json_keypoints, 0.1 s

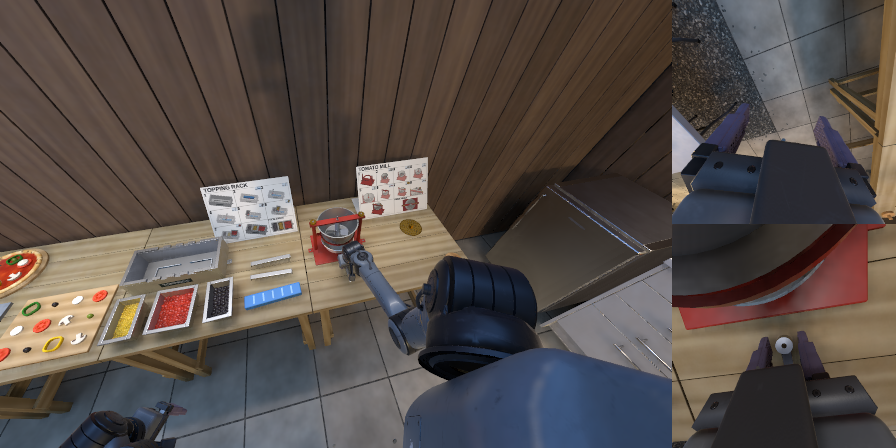R 292 -639 824, 16 -27 -95, -86 -51 0, 39. L 569 59 1015, 0 0 -100, 0 -100 0, 94. Base. Head -74 48. Camera 182 -76 1748, 19 -64 -74, -96 -28 0
{"right": {"points": [273.5, -607.4, 937.8, 317.4, -624.4, 823.6, 267.0, -654.2, 823.6]}, "left": {"points": [568.5, 58.7, 1135.1, 568.5, 1.7, 1015.1, 568.5, 115.7, 1015.1]}, "base": [0.0, 0.0, 0.000], "head": [-1.289, 0.837]}

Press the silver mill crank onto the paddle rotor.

{"right": {"points": [274.9, -609.0, 933.0, 323.5, -623.3, 818.8, 264.0, -658.5, 818.8]}, "left": {"points": [568.8, 58.9, 1135.3, 568.8, 1.9, 1015.3, 568.8, 115.9, 1015.3]}, "base": [-0.1, -0.1, 0.000], "head": [-1.287, 0.838]}
